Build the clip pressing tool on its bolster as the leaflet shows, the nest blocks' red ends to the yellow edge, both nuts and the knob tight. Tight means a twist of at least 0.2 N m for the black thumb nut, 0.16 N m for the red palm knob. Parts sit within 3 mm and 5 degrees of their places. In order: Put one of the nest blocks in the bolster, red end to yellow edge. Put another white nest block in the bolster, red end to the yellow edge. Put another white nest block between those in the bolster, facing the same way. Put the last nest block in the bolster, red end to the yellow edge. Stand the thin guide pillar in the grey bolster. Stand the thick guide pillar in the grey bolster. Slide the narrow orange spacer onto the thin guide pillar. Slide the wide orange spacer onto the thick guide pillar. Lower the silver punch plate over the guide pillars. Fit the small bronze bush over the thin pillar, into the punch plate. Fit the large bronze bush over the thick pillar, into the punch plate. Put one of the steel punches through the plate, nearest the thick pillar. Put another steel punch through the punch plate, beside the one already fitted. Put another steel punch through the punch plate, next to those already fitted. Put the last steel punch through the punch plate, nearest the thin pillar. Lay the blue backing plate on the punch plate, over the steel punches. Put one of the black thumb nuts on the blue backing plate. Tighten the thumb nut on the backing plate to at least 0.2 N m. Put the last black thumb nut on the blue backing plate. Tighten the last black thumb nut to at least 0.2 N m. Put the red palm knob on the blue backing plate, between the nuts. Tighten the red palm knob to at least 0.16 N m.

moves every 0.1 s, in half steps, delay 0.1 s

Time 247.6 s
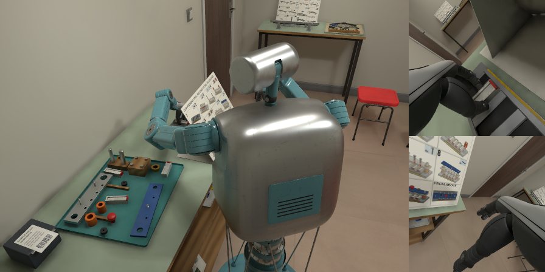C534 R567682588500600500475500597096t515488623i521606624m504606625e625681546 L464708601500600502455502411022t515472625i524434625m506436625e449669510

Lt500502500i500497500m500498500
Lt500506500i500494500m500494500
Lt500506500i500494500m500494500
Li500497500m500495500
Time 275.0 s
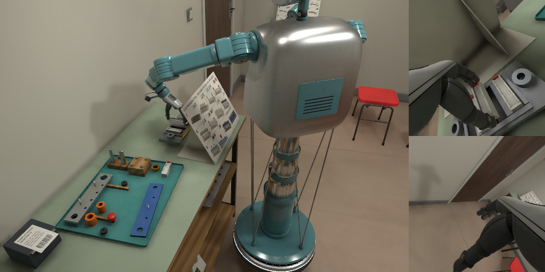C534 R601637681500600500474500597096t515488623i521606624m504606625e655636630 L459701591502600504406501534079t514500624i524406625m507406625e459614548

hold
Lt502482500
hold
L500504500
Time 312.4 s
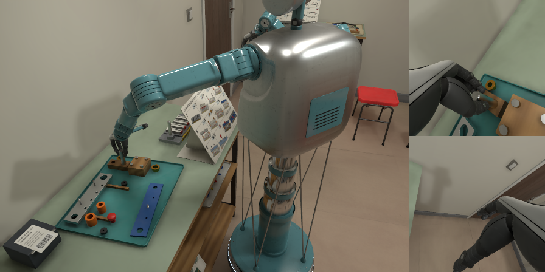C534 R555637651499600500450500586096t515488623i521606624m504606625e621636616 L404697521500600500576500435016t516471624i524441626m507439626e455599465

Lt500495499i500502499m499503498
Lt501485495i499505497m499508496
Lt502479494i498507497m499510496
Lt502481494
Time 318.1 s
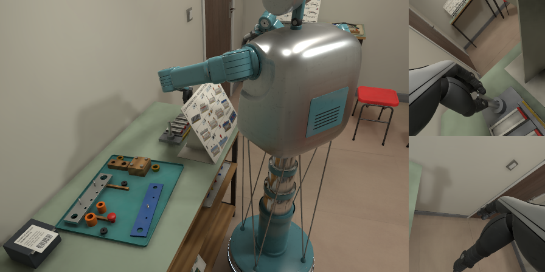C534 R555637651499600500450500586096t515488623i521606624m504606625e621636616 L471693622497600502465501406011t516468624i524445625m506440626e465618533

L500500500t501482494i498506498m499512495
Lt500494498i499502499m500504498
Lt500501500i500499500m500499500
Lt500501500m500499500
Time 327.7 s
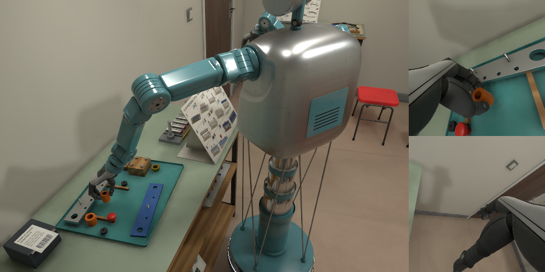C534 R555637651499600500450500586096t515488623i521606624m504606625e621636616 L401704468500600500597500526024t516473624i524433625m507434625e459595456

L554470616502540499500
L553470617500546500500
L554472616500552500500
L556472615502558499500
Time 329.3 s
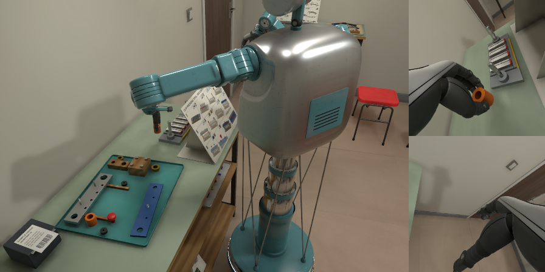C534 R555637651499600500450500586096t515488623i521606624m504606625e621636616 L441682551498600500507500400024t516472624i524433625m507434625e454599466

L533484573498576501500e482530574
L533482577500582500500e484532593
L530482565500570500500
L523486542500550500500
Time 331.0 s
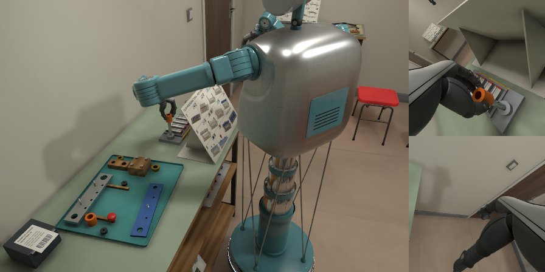C534 R555637651499600500450500586096t515488623i521606624m504606625e621636616 L452683572499600500435500424024t516473624i524433625m507434625e451611492

hold
hold
hold
L499518498
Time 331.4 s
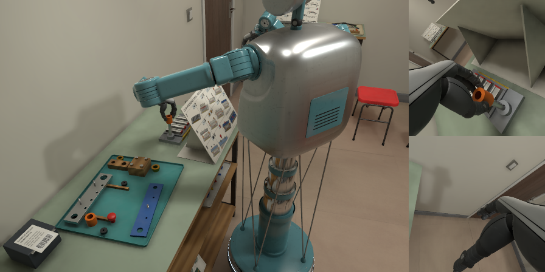C534 R555637651499600500450500586096t515488623i521606624m504606625e621636616 L452684572499600500435500424024t516473624i524433625m507434625e451611492

L498536497
L499546496500500497500
L500548497
L499550498
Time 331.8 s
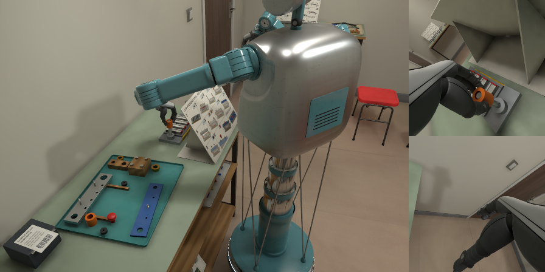C534 R555637651499600500450500586096t515488623i521606624m504606625e621636616 L452692572501600501435501424024t516473624i524433625m507434625e452614493

L500548500
L500538500
L500526500
L500512500
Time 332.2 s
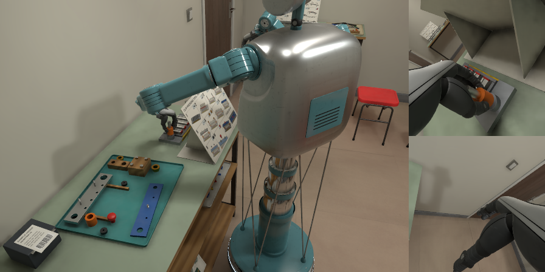C534 R555637651499600500450500586096t515488623i521606624m504606625e621636616 L451701572501600501435501424024t516473624i524433625m507434625e454620496

L500504500
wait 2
L500500500t500493498i499504499m500504499
Lt500499500i500501500m500501500
Lt500501500i500499500m500499500
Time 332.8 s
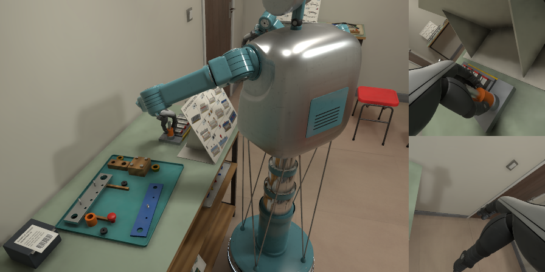C534 R555637651499600500450500586096t515488623i521606624m504606625e621636616 L452702572501600501435501424025t516473624i524433625m507434625e454621497

Lt500501500i500498500m500498500
Lt500501500i500497500m500497500
Lt500502500i500497500m500497500
Lt500508500i500492500m500492500
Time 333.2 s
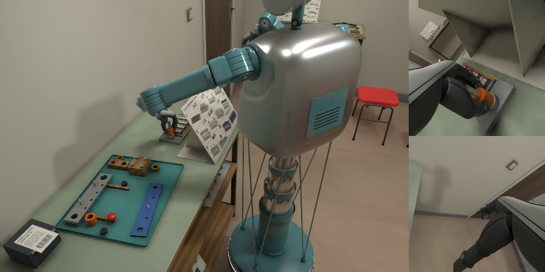C534 R555637651499600500450500586096t515488623i521606624m504606625e621636616 L452702572500600501435501424030t516475625i524430625m507431625e454621497

Lt500510500i500491500m500490500
hold
hold
hold
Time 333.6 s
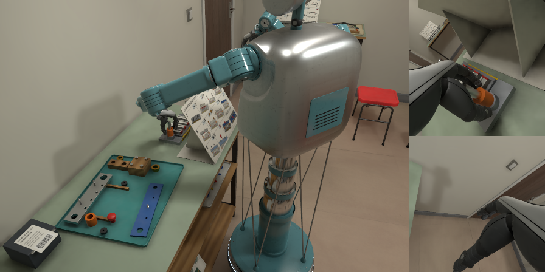C534 R555637651499600500450500586096t515488623i521606624m504606625e621636616 L452702572500600501435501424048t515484625i524421625m507421626e454621497

hold
L500486500e495486496
L500460500e489472488
L499436498e488464479
L499424496502498499500e487462472
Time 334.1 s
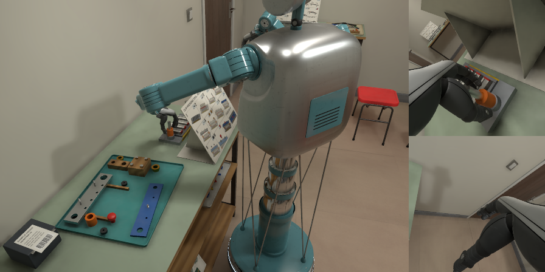C534 R555637651499600500450500586096t515488623i521606624m504606625e621636616 L451698572500600501435501424050t515485625i524421625m507420626e453618496

L491430477502486499500
L476448443499462498500
L462472414499442498500
L454498392499430498500
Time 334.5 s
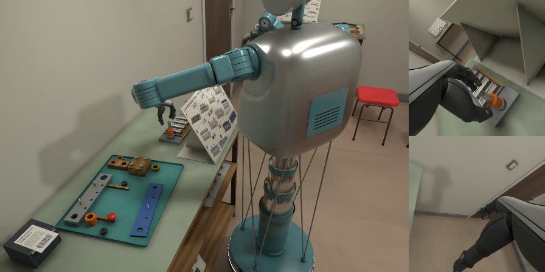C534 R555637651499600500450500586096t515488623i521606624m504606625e621636616 L449684566500600501446501416050t515485625i524421625m507420626e451609484

L448512384499424498500
L447518383500422500500
L453516398500432500500
L464512423500448500500
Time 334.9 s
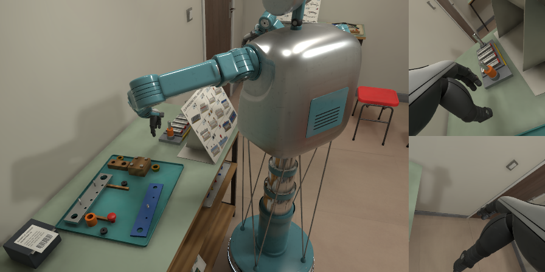C534 R555637651499600500450500586096t515488623i521606624m504606625e621636616 L438685542500600501498501400050t515485625i524421625m507420626e456596463

L471510439499458498500
L473510446499462498500
L472510444500464500500
L472510444500462500500
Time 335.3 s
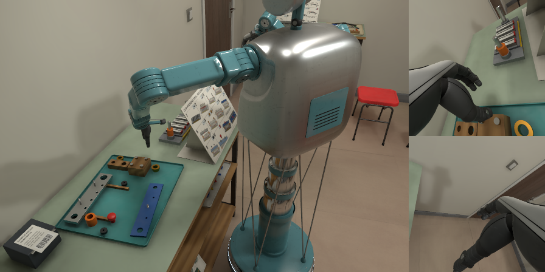C534 R555637651499600500450500586096t515488623i521606624m504606625e621636616 L431687527501600501532500405050t515485625i524421625m507420626e459590457

L472510444500462500500
L471510442498460501500
L468512435498456501500
L458516412500442500500e527512463
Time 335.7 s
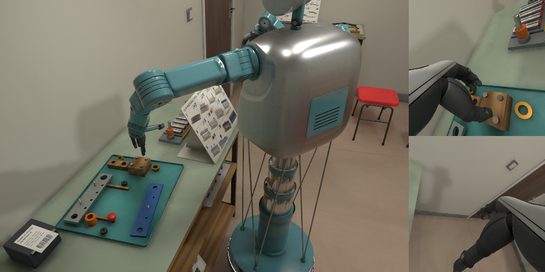C534 R555637651499600500450500586096t515488623i521606624m504606625e621636616 L425690513500600500560500420050t515485625i524421625m507420626e464591449

L450520390500428500500e531516461
Re500500500 L446522384500422500500e530522466
Re502500499 L444524385500422500500e521524478
L446524384499422498500
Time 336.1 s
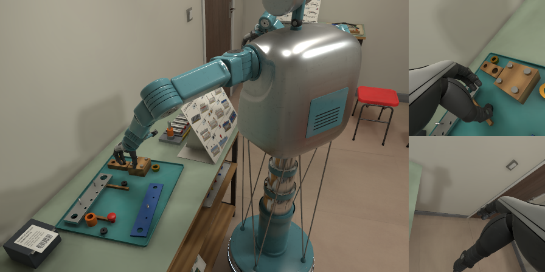C534 R555637651499600500450500586096t515488623i521606624m504606625e621636616 L415694494501600501589500454050t515485625i524421625m507420626e469594443

L446522381497422500500e491506509
L444520382498422501500e469494532
L440520383498422501500e453490554
L441522385497422500500e443500571
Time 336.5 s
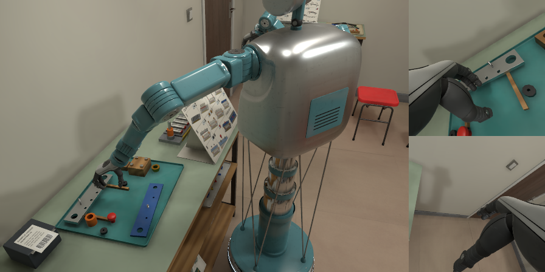C534 R555637651499600500450500586096t515488623i521606624m504606625e621636616 L402699465501600501599499517050t515485625i524421625m507420626e465595448

L447522395497428500500e449518576
L459518419498444501500e464530563
L471512447498462501500e480530547
L487506475498480501500e490520524
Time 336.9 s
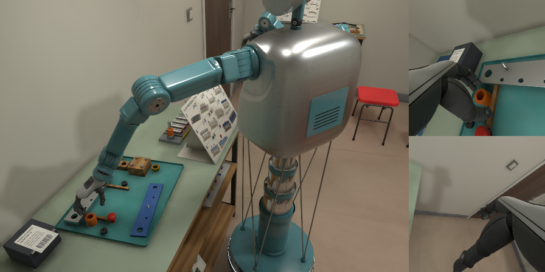C534 R555637651500600500450500586096t515488623i521606624m504606625e621636616 L392703446501600501582499557050t515485625i524421625m507420626e458598459

hold
L500502500500500500500
L498502501
hold
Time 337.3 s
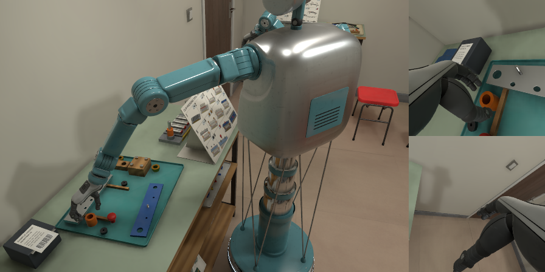C534 R555637651499600500450500586096t515488623i521606624m504606625e621636616 L391704443500600500577500564050t515485625i524421625m507420626e457600462

hold
L500516500
L498532501
L498536501e496538522
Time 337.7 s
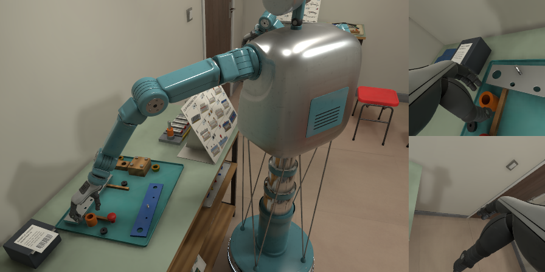C534 R555637651499600500450500586096t515488623i521606624m504606625e621636616 L391705443500600500577500564050t515485625i524421625m507420626e456602463

L500532500e501534514
L502518496e500522507
hold
L498500501
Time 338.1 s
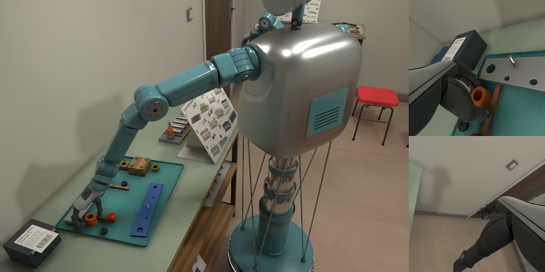C534 R555637651500600500450500586096t515488623i521606624m504606625e621636616 L391711443501600500577499564050t515485625i524421625m507420626e456608467

hold
L500500500t500496500i500503500m500503500
Lt500494500i500505500m500505500
Li500505500m500505500
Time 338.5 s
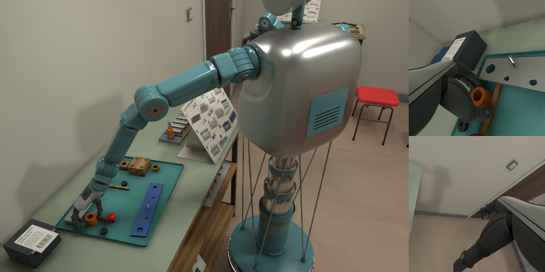C534 R555637651499600500450500586096t515488623i521606624m504606625e621636616 L390711443500600500577500564049t515485625i524421625m507421626e456608467

Lt500495500i500505500m500505500
Lt500496500i500505500m500506500
Lt500496500i500505500m500506500
Lt499496500i500505500m500506500
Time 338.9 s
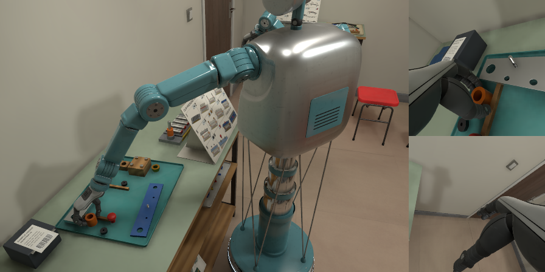C534 R555637651499600500450500586096t515488623i521606624m504606625e621636616 L391711443500600500577500564034t516478625i524429625m507429626e456608467

Lt499500500i500505500m500501500
Lt500499499i499501500m500502499
Lt501492498i499502499m499504498
Lt501487497i499504499m499507498
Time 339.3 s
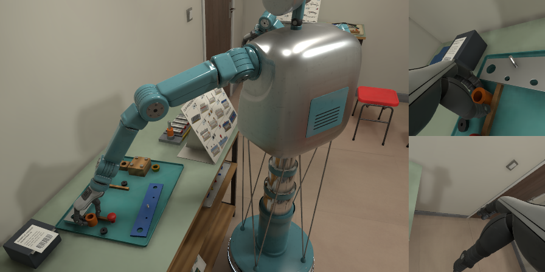C534 R555637651499600500450500586096t515488623i521606624m504606625e621636616 L390711443500600500577500564032t515478625i524432626m507430626e456608467

hold
hold
L500494500
L500488500i499505499
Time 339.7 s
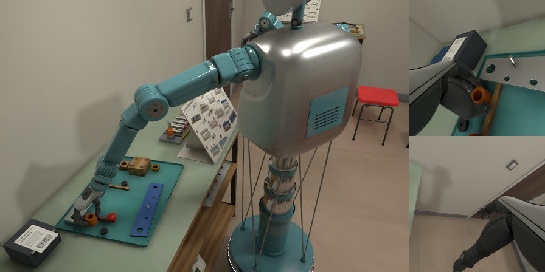C534 R555637651499600500450500586096t515488623i521606624m504606625e621636616 L390711443500600500577500564029t515476624i524432625m506431626e456608467

L500470500
L502458499
L502470499
hold
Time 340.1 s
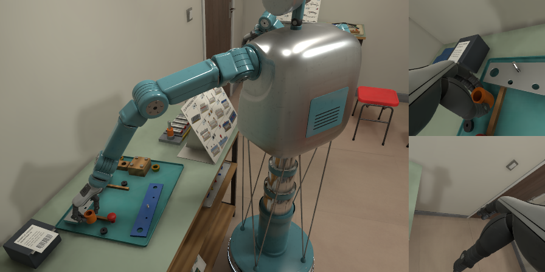C534 R555637651499600500450500586096t515488623i521606624m504606625e621636616 L390706443500600500577500564029t515476624i523432625m506431626e456602463

L500500500
L500500500
L502498503500502500500
L512494523500510500500
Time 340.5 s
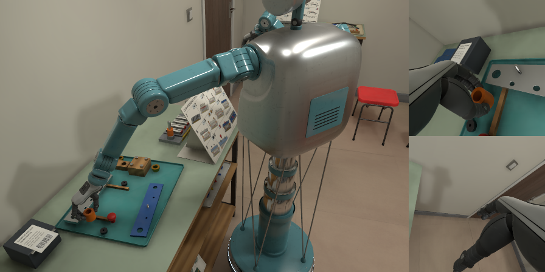C534 R555637651499600500450500586096t515488623i521606624m504606625e621636616 L391704443500600500577500564029t515476624i523432625m506431626e457601462

L522488548500520500500
L533480577500532500500
L543474597500542500500
L549472605502546499500t500488498m500507498
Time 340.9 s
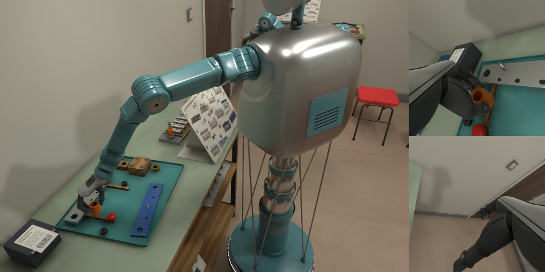C534 R555637651499600500450500586096t515488623i521606624m504606625e621636616 L395702452500600500585500552029t515476624i523432625m506431626e459596457

L550472607502546499500t500486497i500506498m500508497
L550474610502546499500t500484496i500507498
L549474612502548499500
L549472612502548499500
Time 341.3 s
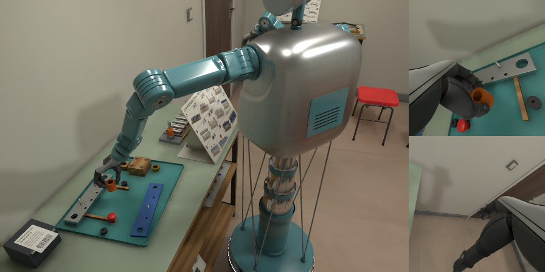C534 R555637651499600500450500586096t515488623i521606624m504606625e621636616 L406696475500600500598500521029t515476624i524433625m506431625e462590451

L551472611502546499500
L551474611502546499500
L549476612500548500500
L548476611500546500500t501487497i499505499
